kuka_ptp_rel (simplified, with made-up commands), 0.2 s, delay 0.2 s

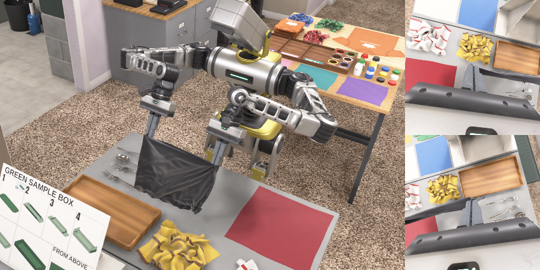R joints 100 32 -80 97 -107 92 -116, 539 -113 1128, 50 0 -87, -1 -100 0, 2. L joints 94 36 -72 98 70 -94 59, 541 139 1127, 50 -3 -87, -1 -100 2, 2. Torso joints 432. Base. Camera 1433 566 1952, -71 -38 -59, -50 86 5

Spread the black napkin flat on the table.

R: PTP_REL {A1 -1.67, A2 1.42, A3 -0.79, A4 3.75, A5 -1.20, A6 -0.66, A7 2.50}
R: GRIP(0.0)
L: PTP_REL {A1 -0.71, A2 1.64, A3 -2.21, A4 3.76, A5 -0.36, A6 1.29, A7 2.68}
L: GRIP(0.0)
